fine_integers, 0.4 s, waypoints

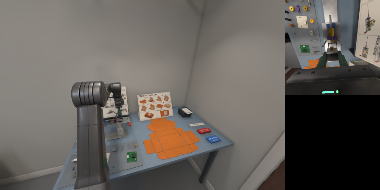R 562 -338 246, 0 0 -100, 91 -41 0, 34. Camera -96 -60 707, 71 -58 -40, -63 -78 0
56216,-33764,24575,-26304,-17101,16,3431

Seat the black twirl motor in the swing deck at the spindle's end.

56259,-33831,21108,-26383,-17028,-5,0
